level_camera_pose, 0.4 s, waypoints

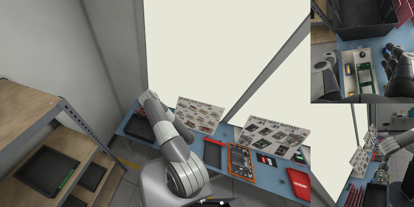R 90 977 438, -51 79 35, 53 -3 85, 131, tips 0 -79 176, 30 75 178, 0 75 178, -30 76 179. Base. Camera 1060, 0 76 65, 100 0 0
R523744360449579535553497585131t500500500i500500500m500500500r500500500 B500500500

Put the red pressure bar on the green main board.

R523744360449579535553497585115t500507501i500494501m500494501r500495500
